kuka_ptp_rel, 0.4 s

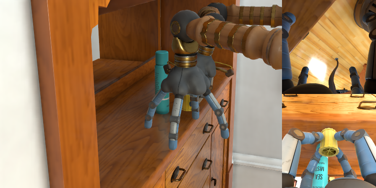R joints 6 90 -87 112 74 -98 60, 537 165 81, 30 0 -95, 67 71 20, 44, tips 0 -33 178, 32 0 179, 1 31 178, -32 0 178. L joints 98 94 -82 126 -82 94 -61, 442 529 118, 0 0 -100, 0 -100 0, 195, tips 0 110 179, 110 0 179, 0 -110 179, -110 0 179. Torso joints 258. Camera 143 1556 563, 37 -88 -31, -93 -38 -2

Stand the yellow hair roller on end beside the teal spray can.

R: PTP_REL {A1 -8.92, A2 0.20, A3 -0.47, A4 -15.79, A5 -1.01, A6 2.22, A7 -5.90}
R: GRIP(29.3)
L: PTP_REL {A1 -0.08, A2 0.12, A3 0.15, A4 0.03, A5 0.16, A6 0.07, A7 0.13}
SET_torso({t1 -1.2})
